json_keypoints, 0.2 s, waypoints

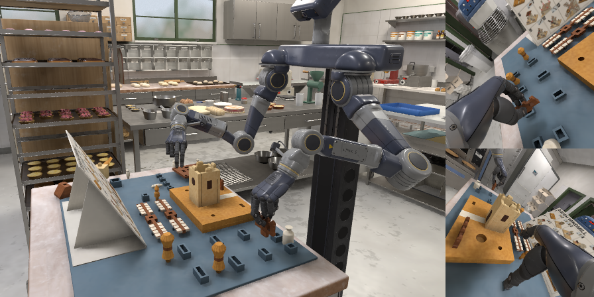R 522 -171 1023, 13 28 -95, 40 86 31, 96, tips 15 -12 123, 23 106 124, 6 106 125, -10 40 66, -21 39 60. L 470 313 1009, 0 0 -100, -100 0 0, 4, tips 15 -35 124, 23 -55 125, 6 -55 125, -9 -40 58, -21 -40 53. Base. Camera 954 981 1448, -45 -85 -28, -88 47 1
{"right": {"points": [505.9, -204.6, 1136.7, 498.6, -221.1, 1004.6, 545.3, -121.2, 1040.5], "thumb": [15.1, -12.3, 123.0], "index": [23.3, 105.6, 124.3], "middle": [5.9, 106.2, 125.3], "ring": [-9.8, 40.4, 66.1], "little": [-21.5, 38.6, 60.3]}, "left": {"points": [469.7, 312.9, 1129.2, 457.8, 312.8, 1009.1, 482.1, 312.7, 1009.2], "thumb": [14.8, -35.3, 123.6], "index": [23.4, -54.9, 125.5], "middle": [5.8, -54.6, 124.8], "ring": [-9.4, -39.8, 58.2], "little": [-21.0, -39.7, 52.8]}, "base": [0.0, 0.0, 0.000]}

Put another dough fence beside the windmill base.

{"right": {"points": [506.0, -205.1, 1136.5, 498.6, -221.4, 1004.5, 545.3, -121.5, 1040.5], "thumb": [14.9, -11.9, 123.1], "index": [23.1, 105.6, 124.2], "ring": [-9.9, 40.6, 66.1], "little": [-21.3, 38.6, 60.1]}, "left": {"points": [456.4, 268.5, 1132.7, 446.4, 268.4, 1012.7, 466.4, 268.3, 1012.8], "thumb": [16.0, -42.4, 121.4], "index": [22.5, -50.8, 123.9], "middle": [5.8, -52.0, 123.1], "ring": [-10.4, -40.8, 57.3], "little": [-20.9, -40.2, 52.4]}}
